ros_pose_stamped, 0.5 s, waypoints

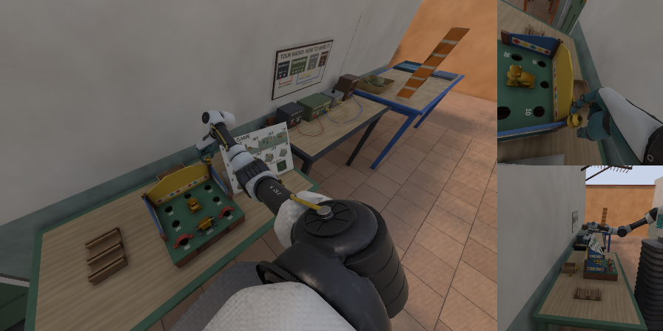R 609 -348 215, 0 -1 -100, 66 75 -1, 9, tips 0 29 125, 32 62 126, 7 45 69, -10 42 62, -22 41 56. Base. Head -46 46. Camera 50 -63 784, 48 -50 -72, -72 -70 0
pose: {position: {x: 0.6090, y: -0.3482, z: 0.2154}, orientation: {x: 0.355, y: 0.935, z: -0.004, w: 0.001}}
gripper: {position: 0.0092}
thumb: {thumb_x: -0.0002, thumb_y: 0.0295, thumb_z: 0.1250}
index: {index_x: 0.0324, index_y: 0.0621, index_z: 0.1258}
middle: {middle_x: 0.0065, middle_y: 0.0454, middle_z: 0.0692}
ring: {ring_x: -0.0101, ring_y: 0.0418, ring_z: 0.0620}
little: {little_x: -0.0218, little_y: 0.0411, little_z: 0.0558}
base: {forward: 0.0000, left: 0.0000, turn_left: 0.000}
head: {pan: -0.800, tilt: 0.801}

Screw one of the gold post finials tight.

pose: {position: {x: 0.6090, y: -0.3481, z: 0.2156}, orientation: {x: 0.355, y: 0.935, z: -0.004, w: 0.001}}
gripper: {position: 0.0000}
thumb: {thumb_x: 0.0113, thumb_y: 0.0399, thumb_z: 0.1244}
index: {index_x: 0.0241, index_y: 0.0507, index_z: 0.1227}
middle: {middle_x: 0.0065, middle_y: 0.0453, middle_z: 0.0684}
ring: {ring_x: -0.0102, ring_y: 0.0418, ring_z: 0.0617}
little: {little_x: -0.0212, little_y: 0.0411, little_z: 0.0551}
